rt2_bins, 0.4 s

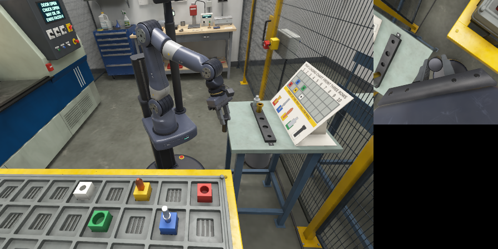R 422 175 191, 30 13 -94, 34 -94 -2, 32. Base. Camera 945 -230 678, -73 31 -61, 44 89 -8

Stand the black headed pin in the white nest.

0 139 51 129 128 128 85 255 128 128 128
